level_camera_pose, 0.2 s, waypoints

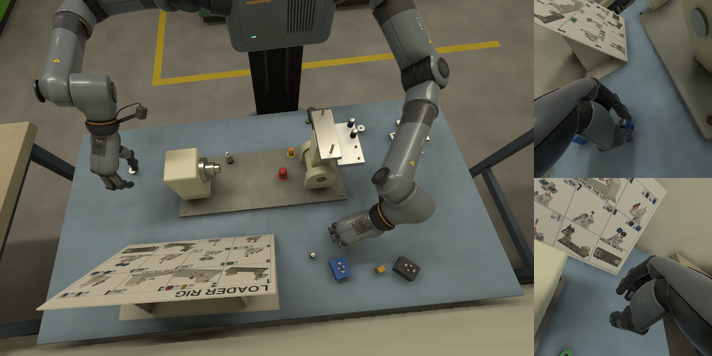R -394 608 279, 0 100 0, -24 0 -97, 29, tips 17 24 124, 26 69 125, 6 70 125, -13 40 66. L 164 734 148, -6 100 0, 93 5 36, 1, tips 16 -34 123, 25 -58 125, 6 -43 73, -13 -40 65. Base. Camera 752, -5 92 40, 100 5 0
R401652320500600500476500403029t500500500i500500500m500500500r500500500 L541684287494600500593505536001t500500500i500500500m500500500r500500500 B500500500

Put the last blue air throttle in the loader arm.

L541681287494600500593506536000t503486495i499515494m500500497r500500497
